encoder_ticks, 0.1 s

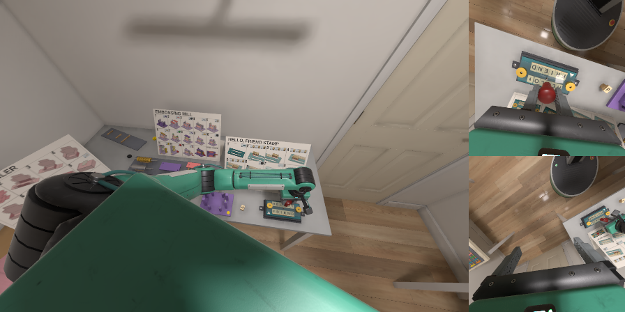R joints 47 77 -24 127 -83 114 -134, 406 -412 494, 0 0 -100, 0 100 0, 110. L joints 39 8 -66 89 39 -98 94, 486 -47 123, -1 0 -100, -47 88 0, 32. Torso joints 842. Base. Head 29 52. Camera 121 33 827, 54 30 -78, 48 -88 0
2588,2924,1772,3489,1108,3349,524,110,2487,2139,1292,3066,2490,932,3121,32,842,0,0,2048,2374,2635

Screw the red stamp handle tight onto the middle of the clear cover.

2587,2925,1772,3489,1108,3348,522,110,2487,2143,1280,3059,2492,948,3124,23,842,0,0,2048,2374,2635
